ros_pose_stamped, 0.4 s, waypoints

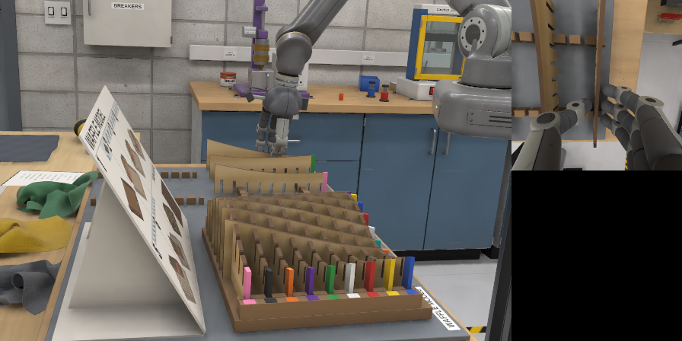R 541 -150 59, 13 0 -99, 37 -93 5, 15, tips 0 -21 176, 30 18 178, 0 18 178, -30 18 178. Base. Camera 275 1353 428, 19 -94 -27, -98 -21 5
pose: {position: {x: 0.5408, y: -0.1503, z: 0.0595}, orientation: {x: 0.980, y: 0.187, z: 0.063, w: 0.013}}
gripper: {position: 0.0154}
thumb: {thumb_x: 0.0000, thumb_y: -0.0206, thumb_z: 0.1759}
index: {index_x: 0.0303, index_y: 0.0184, index_z: 0.1780}
middle: {middle_x: 0.0000, middle_y: 0.0181, middle_z: 0.1780}
ring: {ring_x: -0.0303, ring_y: 0.0184, ring_z: 0.1778}
base: {forward: 0.0000, left: 0.0000, turn_left: 0.000}

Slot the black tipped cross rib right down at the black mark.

pose: {position: {x: 0.5408, y: -0.1506, z: 0.0572}, orientation: {x: 0.980, y: 0.188, z: 0.063, w: 0.014}}
gripper: {position: 0.0102}
thumb: {thumb_x: 0.0000, thumb_y: -0.0156, thumb_z: 0.1759}
index: {index_x: 0.0303, index_y: 0.0134, index_z: 0.1780}
middle: {middle_x: 0.0000, middle_y: 0.0131, middle_z: 0.1780}
ring: {ring_x: -0.0303, ring_y: 0.0144, ring_z: 0.1778}
